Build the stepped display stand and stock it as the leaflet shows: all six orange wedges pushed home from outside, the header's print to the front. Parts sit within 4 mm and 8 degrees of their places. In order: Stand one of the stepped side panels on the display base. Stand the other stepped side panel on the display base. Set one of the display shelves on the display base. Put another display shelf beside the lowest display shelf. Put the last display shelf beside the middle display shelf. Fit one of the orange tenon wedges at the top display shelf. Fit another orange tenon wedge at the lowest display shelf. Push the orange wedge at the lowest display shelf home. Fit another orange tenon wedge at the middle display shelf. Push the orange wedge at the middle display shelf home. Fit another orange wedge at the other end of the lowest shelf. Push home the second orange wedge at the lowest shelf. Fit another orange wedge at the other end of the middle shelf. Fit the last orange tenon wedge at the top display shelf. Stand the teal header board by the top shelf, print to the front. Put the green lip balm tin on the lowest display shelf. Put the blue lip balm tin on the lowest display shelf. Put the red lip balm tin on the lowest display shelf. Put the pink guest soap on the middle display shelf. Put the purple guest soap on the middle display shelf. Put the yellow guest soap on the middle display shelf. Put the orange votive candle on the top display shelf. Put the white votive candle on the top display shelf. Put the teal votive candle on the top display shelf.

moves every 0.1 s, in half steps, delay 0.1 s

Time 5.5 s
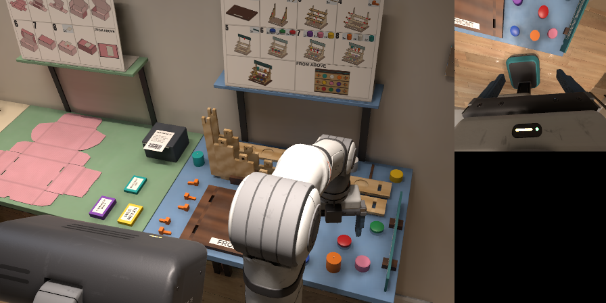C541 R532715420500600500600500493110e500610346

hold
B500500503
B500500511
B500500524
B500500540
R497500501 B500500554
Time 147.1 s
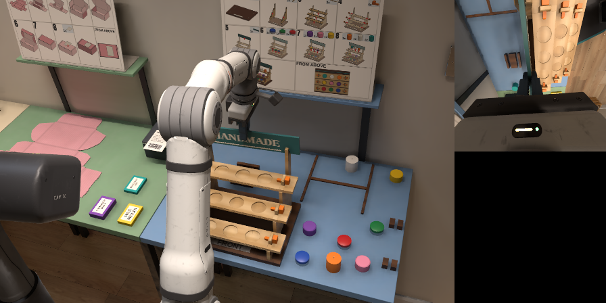C541 R488708502494600503463501407005e469621415

hold
R499504502502500505500
R499496502
R500490500503500508500
R500486500
R501488498
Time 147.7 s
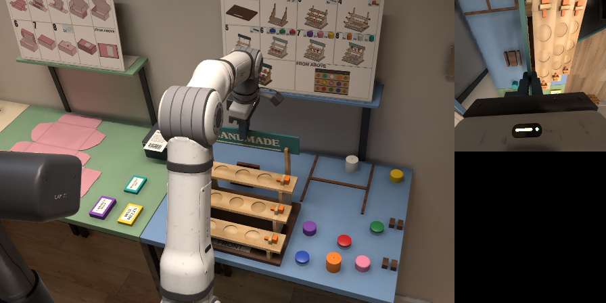C541 R488707502490599504463500407005e469621415

hold
R500498500
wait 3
R499502502
R499508502
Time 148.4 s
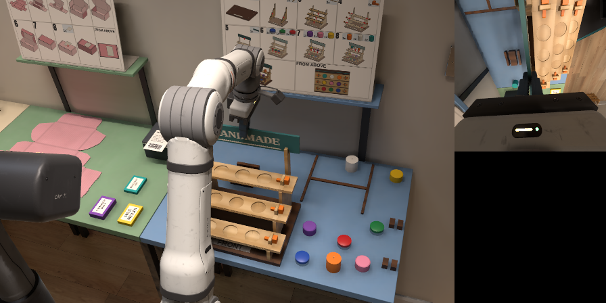C541 R488706502490599505463500407005e470621414

R499514502
R500516500
R500520500
hold
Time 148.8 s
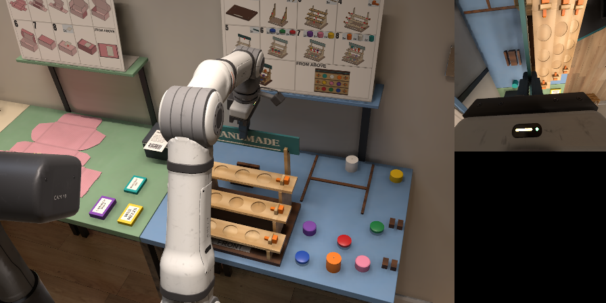C541 R488707502490599505463501407005e470621415

hold
hold
R500514500
R500506500
R500500500
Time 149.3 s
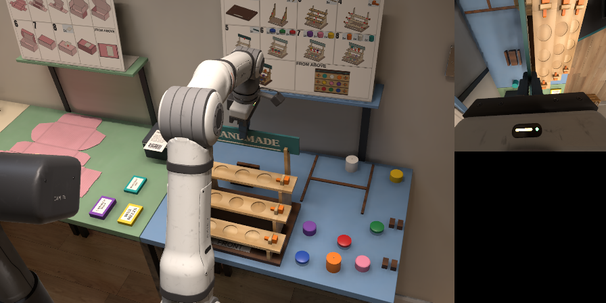C541 R488707502490599505463501407005e470621415

R500494500
hold
R500494500
hold
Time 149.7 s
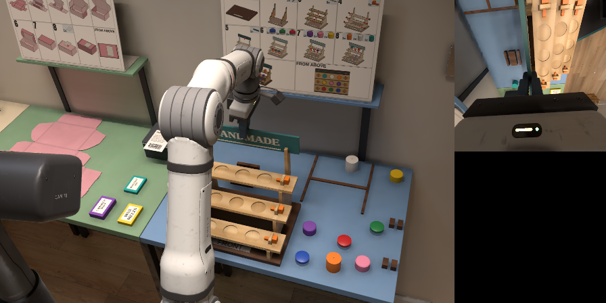C541 R488707502490599504463500407005e470621414

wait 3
R503502499
R503508499
R502514501
R500516500
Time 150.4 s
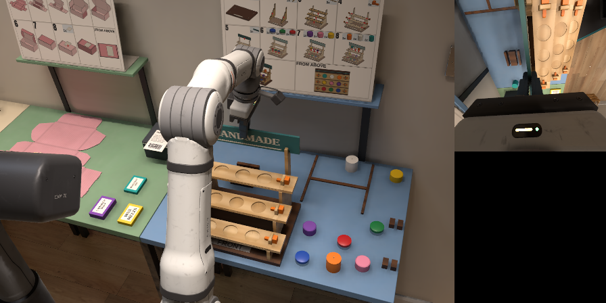C541 R488707502490599505463500407005e470621415

R500520500
hold
hold
R500512500
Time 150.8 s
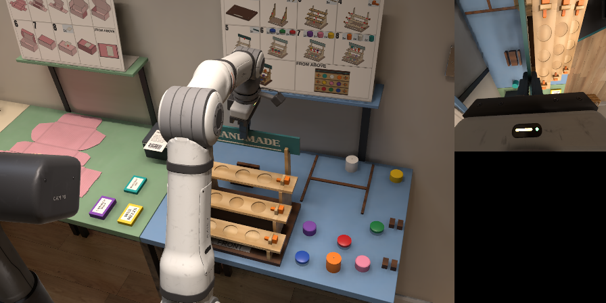C541 R488707502490599505463501407005e470621415

R500506500
R500498500
R500494500
R500492500
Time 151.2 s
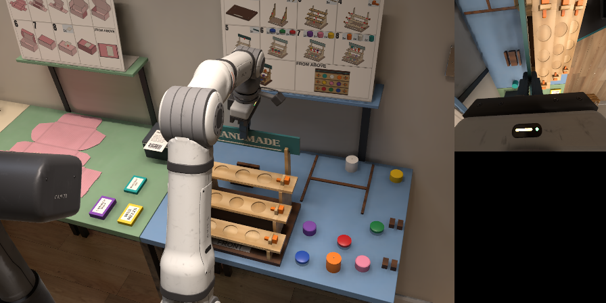C541 R488707502490599505463500407005e470621414

hold
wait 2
R498500499
R497502501
R497508501
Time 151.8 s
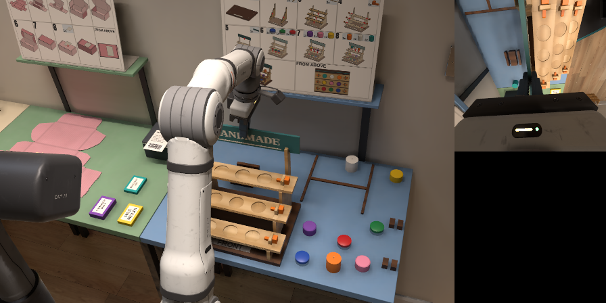C541 R488706502490599505463500407005e470621414

R500514500
R501516498
R502514501
R500508500
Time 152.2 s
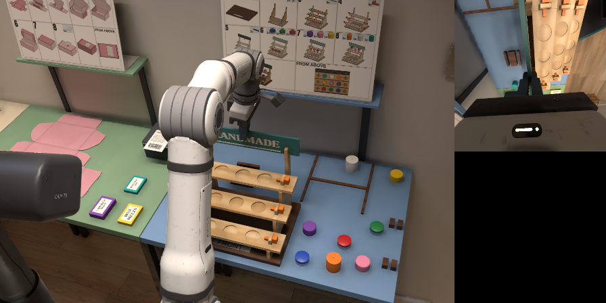C541 R488709502490599504463500407005e470621415

R500504500
hold
hold
R500502500500500500517
hold
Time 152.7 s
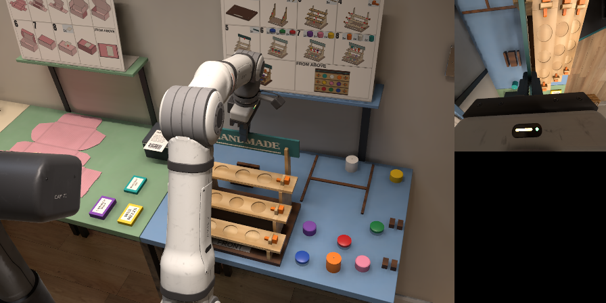C541 R488710502490599505463501407005e470621415

hold
hold
hold
hold
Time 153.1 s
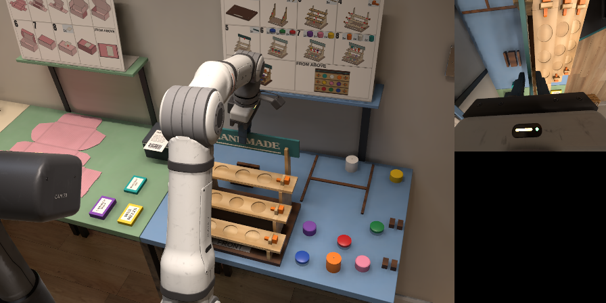C541 R488710502490599505463501407022e470621415

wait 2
R500480500
R502460501
R508452502500496500500
R521460503499492497500
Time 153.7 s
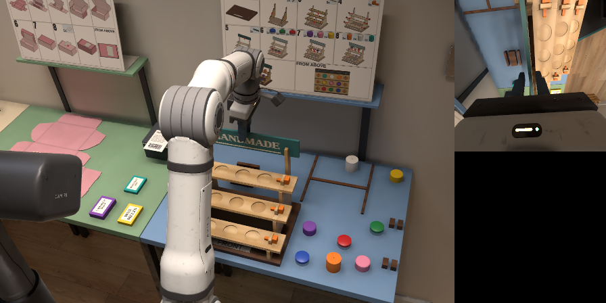C541 R488706502490599505463501407022e470621414

R550472506497486497500
R577484505498484495500
R602500503500480496500
R613514499500478496500
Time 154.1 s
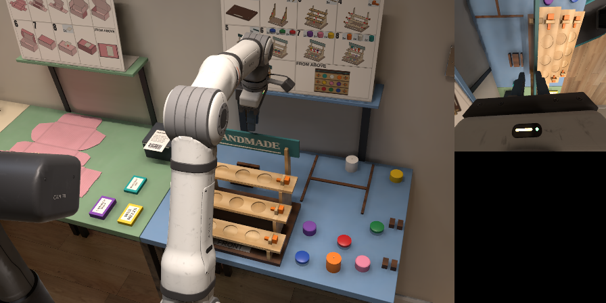C541 R497700503492600503471500404022e473622416

R613530488499474497500
R609542479498472495500
R600554469500470496500
R595562462500468496500
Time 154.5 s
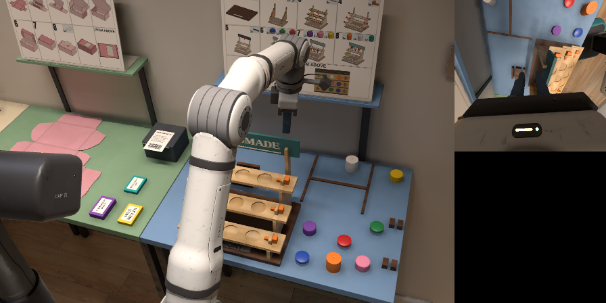C541 R519705502493600501488500401022e482627420

R588568457500466496500
R583570453500466496530
R578572450500466496500
R575574447500466496500
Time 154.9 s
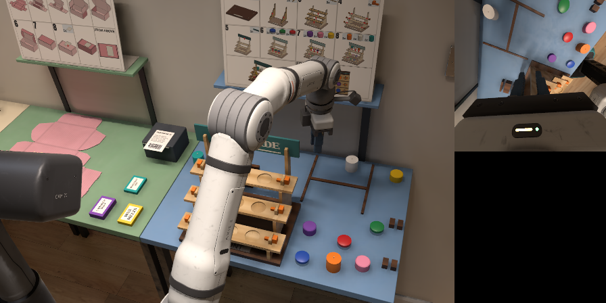C541 R537718493496600500511500401022e491630421

R574574444502466496500
R572574443502464496500
R572576443502464496500
R572578445499464497500
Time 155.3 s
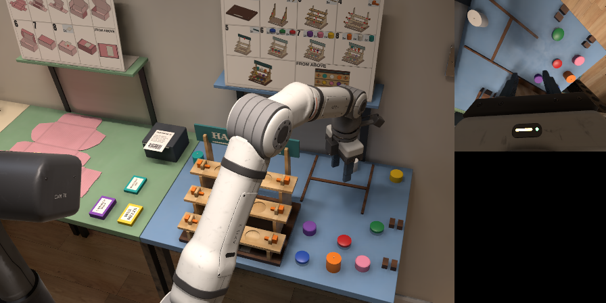C541 R553733482498600500535501406052e499634419

R569580446499466497500
R566580447501464498500
R557582453501464498500
R549580461501466498500
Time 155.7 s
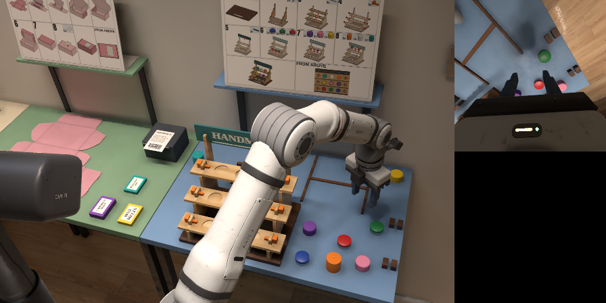C541 R567750472499600500557500418052e510641419

R533566476501470498500
R519546487501476498500
R507522494501486498500
R501508498501496498500
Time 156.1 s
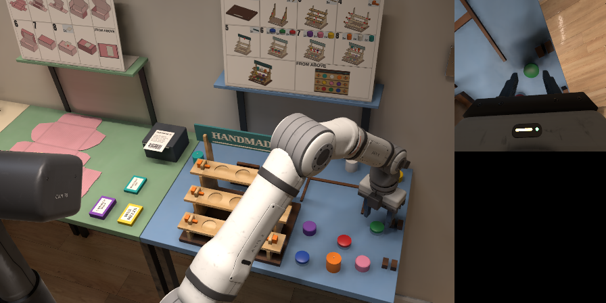C541 R574763466500600500573501432052e517647420

hold
hold
hold
hold
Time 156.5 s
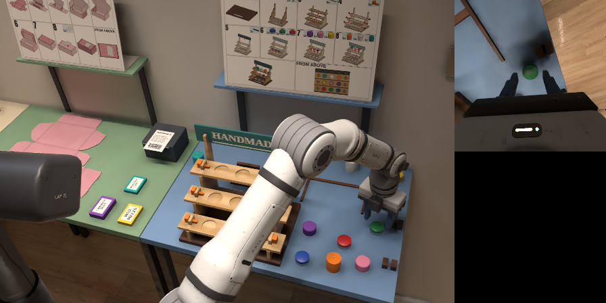C541 R574764466500600501574500433052e518648420

hold
R500514500
R501530498
R501536498
R501528498
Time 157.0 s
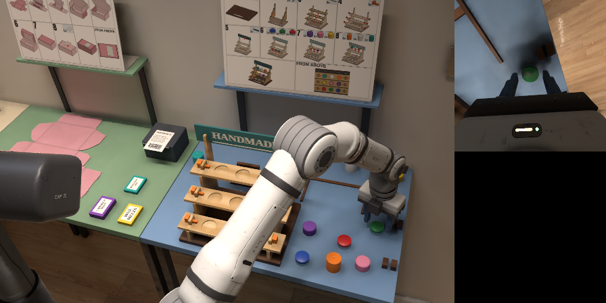C541 R575768466500600501574500433052e518649420

R500516500
hold
hold
R500498500500500500460
R500500500500500500460
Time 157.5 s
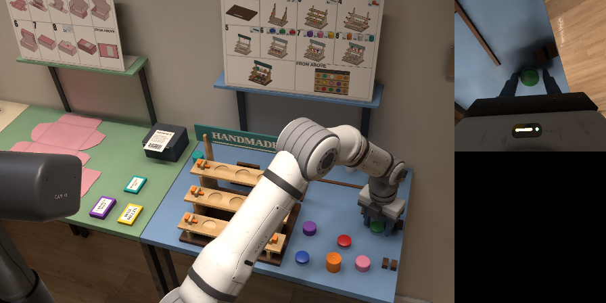C541 R575771466500600501574500433052e520651421

R500500500500500500460
R498500499500500500460
R500500500500500500462
hold
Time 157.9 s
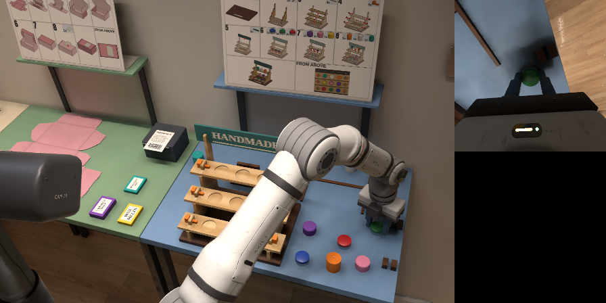C541 R575771465500600501574500433037e520651421

R500498500
R500486500
R500474500
R500462500
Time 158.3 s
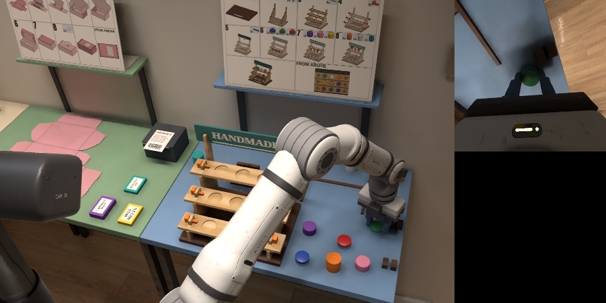C541 R575769466500600501574500433037e519651421

R500460500
R498466499
R498476499
hold
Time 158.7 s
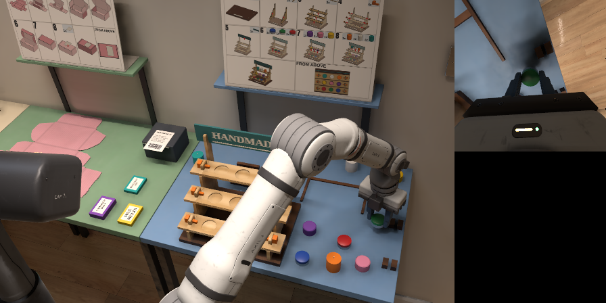C541 R574762465500600501574500433037e517647419

R500496500
hold
hold
R486482498500494500500
R468466494500490500500
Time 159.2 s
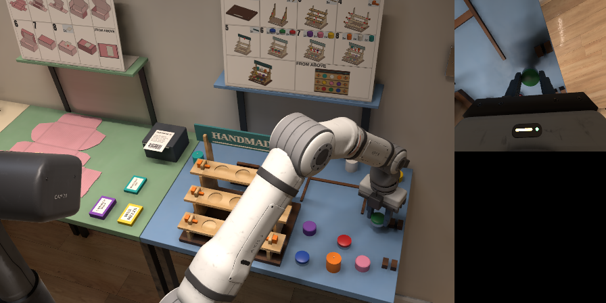C541 R574761465500600501574500433037e517646419

R440450488500488500500
R420448483500488500500
R405450483500486500500
R396456481500486500500
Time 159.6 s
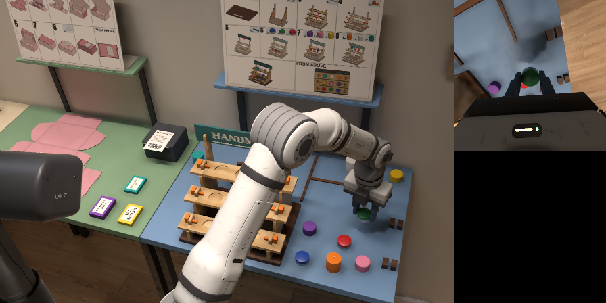C541 R562752463501600501580500440037e508637415

R393464479500486500500
R392470477499486502500
R390474476499488502500
R390476476499490502500
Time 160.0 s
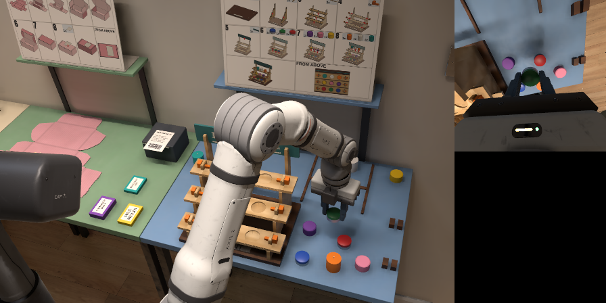C541 R540745459501600501586500448037e494625409

R389476478499492502500
R388480479499492502500
R388488486499494502500
R387496492499494502500
